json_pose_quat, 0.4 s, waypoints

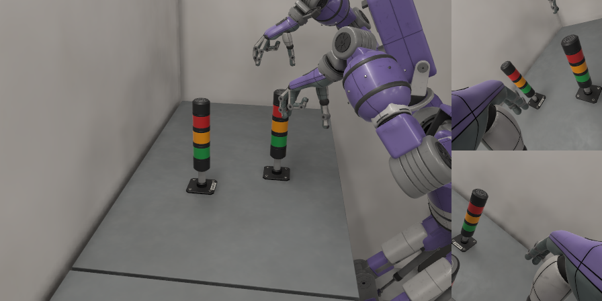R 452 -252 333, 1 1 -100, 100 -8 1, 93, tips 15 -7 124, 24 100 126, 7 101 125, -10 41 66. L 433 141 301, 0 -1 -100, -75 66 0, 91, tips 15 7 124, 24 -100 126, 7 -100 125, -10 -40 66. Base. Camera 683 1193 718, -5 -90 -43, -100 5 1
{"right": {"position": [0.452, -0.252, 0.333], "rotation": [0.000, 0.736, 0.677, 0.005], "gripper": 0.093, "thumb": [0.015, -0.007, 0.124], "index": [0.024, 0.100, 0.126], "middle": [0.007, 0.101, 0.125], "ring": [-0.010, 0.041, 0.066]}, "left": {"position": [0.433, 0.141, 0.301], "rotation": [0.001, 0.413, -0.911, 0.003], "gripper": 0.091, "thumb": [0.015, 0.007, 0.124], "index": [0.024, -0.100, 0.126], "middle": [0.007, -0.100, 0.125], "ring": [-0.010, -0.040, 0.066]}, "base": [0.000, 0.000, 0.000]}

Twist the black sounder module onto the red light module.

{"right": {"position": [0.451, -0.317, 0.329], "rotation": [0.002, 0.698, 0.716, 0.002], "gripper": 0.092, "index": [0.024, 0.100, 0.125], "middle": [0.006, 0.101, 0.125]}, "left": {"rotation": [0.000, 0.413, -0.911, 0.002], "middle": [0.007, -0.099, 0.125], "ring": [-0.010, -0.041, 0.065]}}
